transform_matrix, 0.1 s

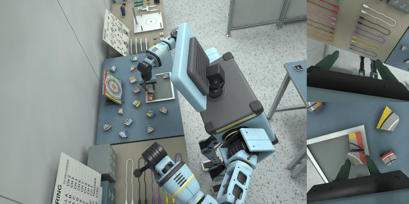R 384 -422 909, 0 0 -100, 99 -14 0, 45. L 418 271 1172, -1 0 -100, 0 -100 0, 110. Base. Camera 372 616 2158, 1 -59 -80, -97 19 -15
right matrix: 0.135 0.991 0.001 0.384 0.991 -0.135 0.002 -0.422 0.002 0.001 -1.000 0.909; gripper: 0.045
left matrix: 1.000 0.000 -0.006 0.418 0.000 -1.000 0.000 0.271 -0.006 0.000 -1.000 1.172; gripper: 0.110
base: 0.000 0.000 0.000

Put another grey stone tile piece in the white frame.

right matrix: 0.136 0.991 0.001 0.384 0.991 -0.136 0.002 -0.422 0.002 0.000 -1.000 0.904; gripper: 0.035
